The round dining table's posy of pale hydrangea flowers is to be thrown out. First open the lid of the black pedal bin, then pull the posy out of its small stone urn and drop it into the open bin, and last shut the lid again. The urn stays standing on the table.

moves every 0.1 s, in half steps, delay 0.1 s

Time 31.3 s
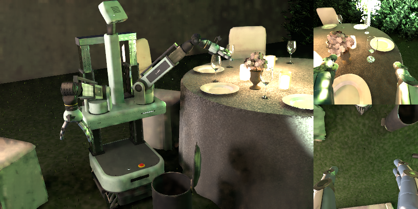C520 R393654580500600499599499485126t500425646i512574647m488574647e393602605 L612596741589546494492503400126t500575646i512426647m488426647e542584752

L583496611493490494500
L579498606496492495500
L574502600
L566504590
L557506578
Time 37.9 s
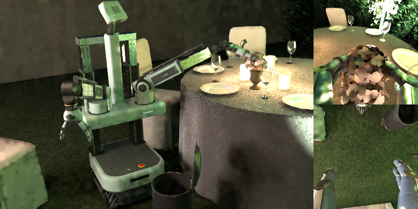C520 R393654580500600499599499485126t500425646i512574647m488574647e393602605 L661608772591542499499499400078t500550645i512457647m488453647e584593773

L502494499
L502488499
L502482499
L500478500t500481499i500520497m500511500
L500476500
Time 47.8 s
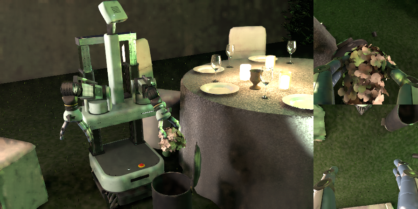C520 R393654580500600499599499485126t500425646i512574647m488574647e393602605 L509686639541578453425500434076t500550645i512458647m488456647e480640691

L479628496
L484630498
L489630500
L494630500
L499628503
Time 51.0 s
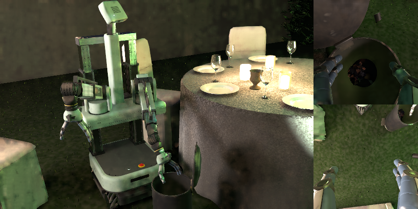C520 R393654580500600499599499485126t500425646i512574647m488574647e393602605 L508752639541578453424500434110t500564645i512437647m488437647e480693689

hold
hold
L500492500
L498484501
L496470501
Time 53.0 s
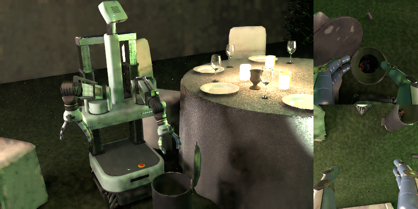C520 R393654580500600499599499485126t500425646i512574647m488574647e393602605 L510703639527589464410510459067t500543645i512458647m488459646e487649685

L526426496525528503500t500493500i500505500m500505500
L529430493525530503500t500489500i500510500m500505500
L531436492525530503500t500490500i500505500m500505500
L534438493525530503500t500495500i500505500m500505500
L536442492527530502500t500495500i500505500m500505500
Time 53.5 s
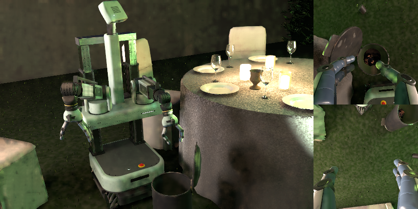C520 R393654580500600499599499485126t500425646i512574647m488574647e393602605 L515690638518595474403513479046t500531645i512468647m488468647e496635677

L540446493527530502500i500505500m500505500
L544450491527532502500i500502500m500502500
L546454492527532502500t500491498i500506499m500506499
L554458489525530503500t500497499i500503499m500502499
L560466489525528503500t500501500i500501500m500501500
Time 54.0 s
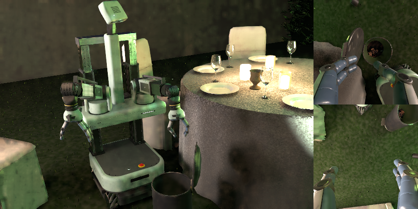C520 R393654580500600499599499485126t500425646i512574647m488574647e393602605 L524680637513599489401513503033t500524644i512474646m488474646e507625666

L575480487520522503500
L585500486515518500500
L585528486509510501500
L577554487
L558570490
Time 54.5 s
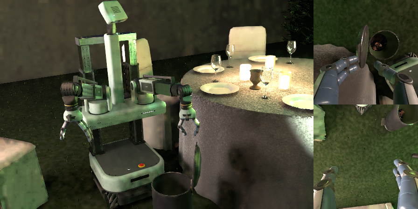C520 R393654580500600499599499485126t500425646i512574647m488574647e393602605 L539682634510599497402511515037t500527645i512473646m488473646e521626658

L541576494
L526572496
L516562498
L510548498
L506532500
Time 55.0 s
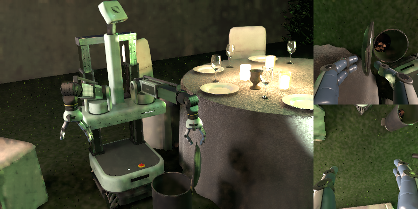C520 R393654580500600499599499485126t500425646i512574647m488574647e393602605 L545695633510599498402511515037t500527645i512473646m488473646e526637657

L503518501
hold
L500502500
hold
hold
hold
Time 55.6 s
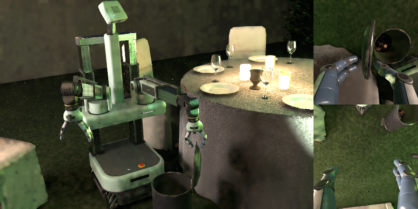C520 R393654580500600499599499485126t500425646i512574647m488574647e393602605 L545698633511599497402511515037t500527645i512473646m488473646e527639657

Lt500496500i500505500m500505500
hold
Lt500496500
Lt500496500i500505500m500505500
Lt500496500i500505500m500504500
Lt500496500m500504500
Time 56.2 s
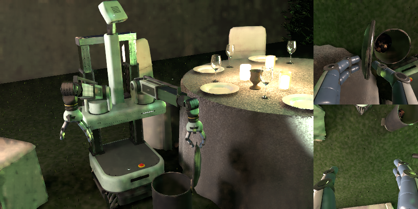C520 R393654580500600499599499485126t500425646i512574647m488574647e393602605 L545698633511599497402511515024t500521645i512480646m488480646e527639657

Lt500496500i500505500m500504500
Lt500496500i500505500m500504500
Lt500496500i500505500m500504500
Lt500496500i500505500m500504500
Lt500496500i500505500m500504500
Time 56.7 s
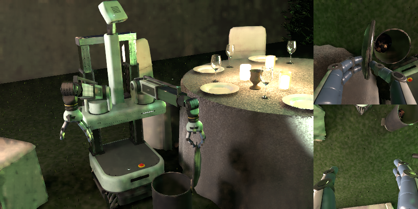C520 R393654580500600499599499485126t500425646i512574647m488574647e393602605 L545698633511599497402511515012t500516645i512487647m488485646e527639657

Lt500496500i500505500m500504500
Lt500496500i500505500m500505500
Lt500501500i500505500m500505500
Li500505500m500505500
Li500501500m500505500
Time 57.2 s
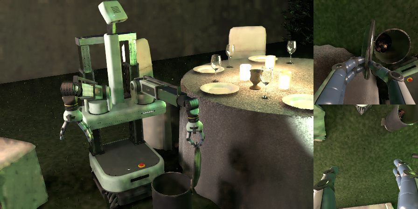C520 R393654580500600499599499485126t500425646i512574647m488574647e393602605 L545698633511599497402511515004t500514645i512493647m488491647e527639657

Lt500499500i500501499m500500499
Lt500495499i500503498m500501499
Lt500492497i500506497m500504498
Lt500491497i500508497m500506498
Lt500492497
Lt500492497i500508497
Lm500506498
L498498501
L494498502499500498500
L486496503499500496500
L474496506500500494500
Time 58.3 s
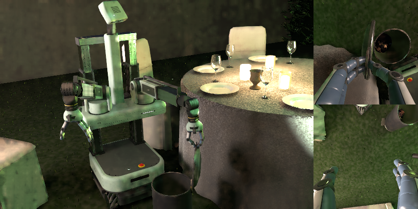C520 R393654580500600499599499485126t500425646i512574647m488574647e393602605 L545698633511599497402511515001t500512645i512494646m488494646e526639657

L464496508498500490500
L452496510497500488500
L444498511497500486500
L436500513496500484500
L434502513497500482500
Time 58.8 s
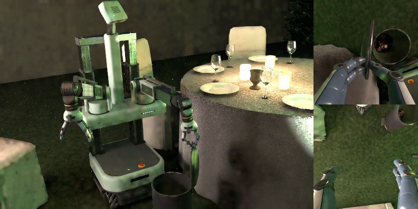C520 R393654580500600499599499485126t500425646i512574647m488574647e393602605 L535698635519598496403520515001t500512645i512495646m488494646e514640660

L432504512496500480500
L430508513497500477500
L430512513495500476500
L432514514495500476500
L432516514494500474500
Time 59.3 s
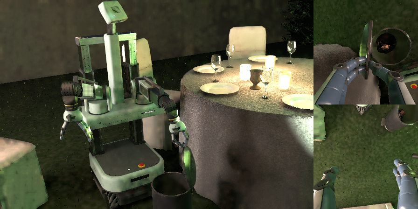C520 R393654580500600499599499485126t500425646i512574647m488574647e393602605 L524699637532594494407533514001t500512645i512495646m488494646e495644665

L432520514496500474500
L432522514496500474500
L434524513496502474500
L436528513494502474500
L436530513495500476500
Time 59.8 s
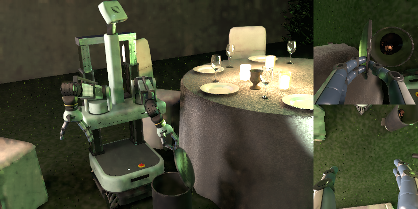C520 R393654580500600499599499485126t500425646i512574647m488574647e393602605 L511704639549587491414549513001t500512645i512495646m488494646e476652669

L438532512495500476500
L440534511497500475500
L442538512496500474500
L444540511494500474500
L444544511494500474500
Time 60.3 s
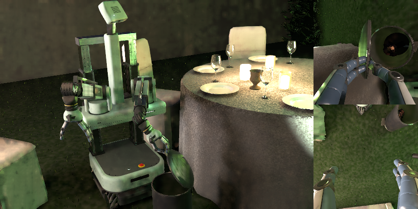C520 R393654580500600499599499485126t500425646i512574647m488574647e393602605 L499710641563577489424564512001t500512645i512495646m488494646e460662673

L446546511494500474500
L448548510496500474500
L452548509497500475500
L454550508497500475500
L454552508495500476500
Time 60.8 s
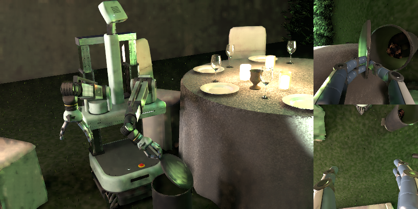C520 R393654580500600499599499485126t500425646i512574647m488574647e393602605 L489720643576564487437577510001t500513645i512495646m488495646e446676674

L456556509494500474500
L458558508494500474500
L460560507496500474500t500490496i500506498
L462560509497500475500
L466560507497500475500
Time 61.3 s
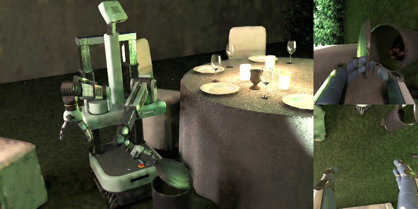C520 R393654580500600499599499485126t500425646i512574647m488574647e393602605 L481731645586549485451587507001t500513645i512495647m488495646e434694675

L470560506495500476500
L472560505495500476500
L476560505495500476500
L478560504496500478500
L482558503496500480500
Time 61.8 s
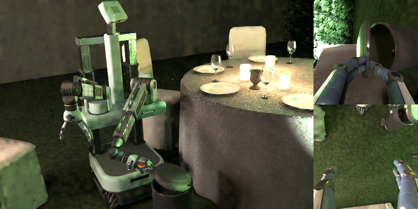C520 R393654580500600499599499485126t500425646i512574647m488574647e393602605 L476743645593534484466594504001t500512646i512495647m488494646e426712675

L484554504496500480500
L486550503497500482500
L488546503497500482500
L492542501498500484500
L494540500499500486500
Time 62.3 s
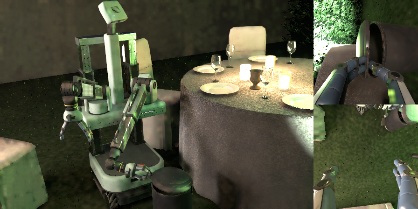C520 R393654580500600499599499485126t500425646i512574647m488574647e393602605 L473753646596521483479598502001t500513646i512495647m488494646e422728674

L494534500497500488500
L496530501498500490500
L496526501499500492500
L496522501500500494500
L498516501500500494500
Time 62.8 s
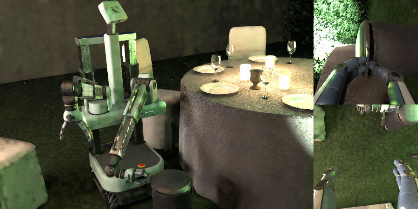C520 R393654580500600499599499485126t500425646i512574647m488574647e393602605 L472760646598512483488599501001t500513646i512495647m488494646e421738674

L498510501
L498506501
L498504501
hold
hold
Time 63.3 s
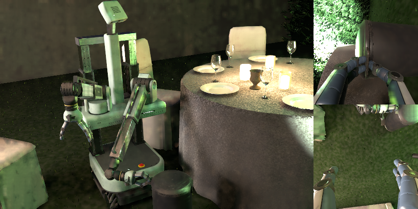C520 R393654580500600499599499485126t500425646i512574647m488574647e393602605 L472762646598510482490600501001t500512645i512494647m488494646e420740674

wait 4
L500498500500500500500
hold
hold
hold
L500498500500500500500
hold
hold
hold
Lt500494497i500505498m500505498
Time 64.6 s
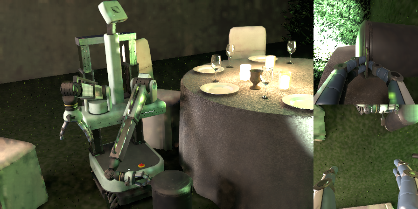C520 R393654580500600499599499485126t500425646i512574647m488574647e393602605 L472762646598509482491600500003t500513646i512493647m488493646e420741674

Lt500498499i500502499m500501499
Lt500501500i500499500m500499500
Lt500503500i500496500m500496500
Lt500505500i500493500m500493500
Lt500517499i500480499m500482500
Lt500512499i500483499
Lt500508500
Lt500501500i500496500m500495500
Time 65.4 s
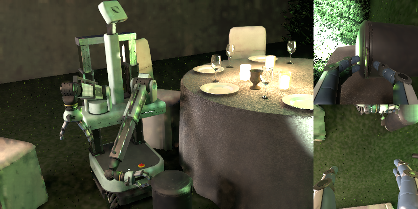C520 R393654580500600499599499485126t500425646i512574647m488574647e393602605 L472762646598509482491600500034t500527645i512476646m488476646e420741674

hold
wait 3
L494498502
L484498504501498502500
L468494506
L455488507
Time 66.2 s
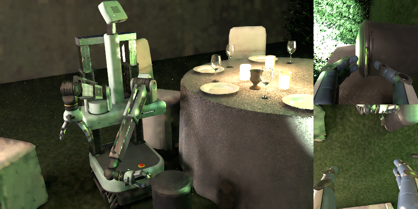C520 R393654580500600499599499485126t500425646i512574647m488574647e393602605 L470761647598510483490600500035t500527645i512475647m488475646e419740674

L444478510
L438466512t500505500i500494500m500494500
L438452512
L442440512t500507500i500493500m500493500
L450430509t500516500i500484500m500484500
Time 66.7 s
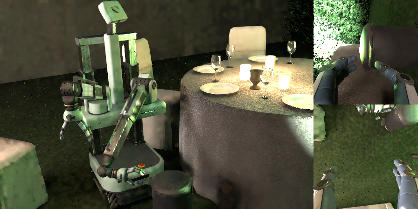C520 R393654580500600499599499485126t500425646i512574647m488574647e393602605 L459755648598510483490599501045t500532645i512469647m488469647e409734676

L460422507t500507500i500494500m500494500
L468418506t500515500i500485500m500485500
L474412506t500505500i500494500m500494500
L481410506t500516500i500483500m500484500
L484408504t500506500i500494500m500494500
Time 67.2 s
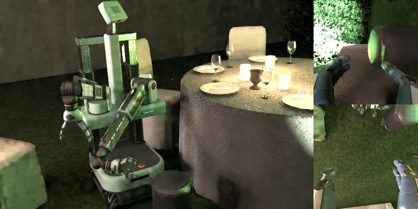C520 R393654580500600499599499485126t500425646i512574647m488574647e393602605 L452739650598510483490599501078t500548646i512453647m488453647e404720677

L488410503t500515500i500485500m500485500
L492410501t500506500i500495500m500494500
L494412502t500516499i500484499m500484499
L497416503t500514500i500484499m500484499
L499424503
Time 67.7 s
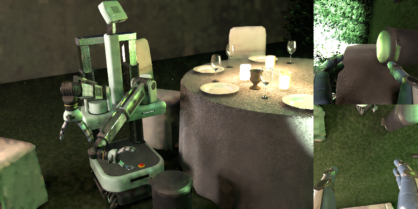C520 R393654580500600499599499485126t500425646i512574647m488574647e393602605 L450722650598510483490599501118t500568646i512433647m488433647e403705678

L498434501
L500448500t500503500
L500462500
hold
hold
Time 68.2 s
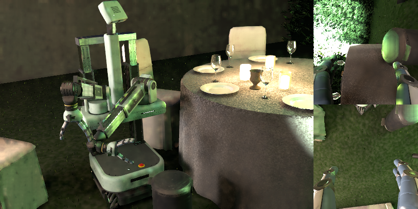C520 R393654580500600499599499485126t500425646i512574647m488574647e393602605 L450712650598510483490599501126t500575646i512426646m488426646e403697679

hold
hold
hold
hold
hold
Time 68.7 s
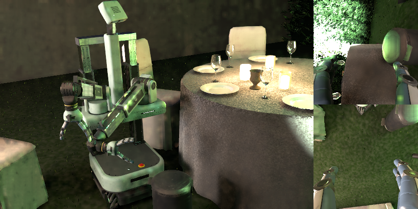C520 R393654580500600499599499485126t500425646i512574647m488574647e393602605 L450712650598510483490599501126t500575646i512426646m488426646e403697679

L502498499
hold
hold
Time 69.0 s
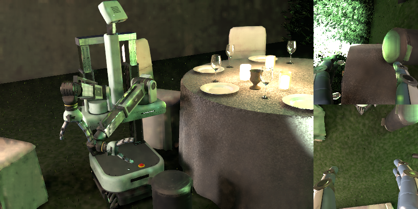C520 R393654580500600499599499485126t500425646i512574647m488574647e393602605 L450712650598510483490600501126t500575646i512426646m488426646e403697679

hold
hold
hold
hold
hold
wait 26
done
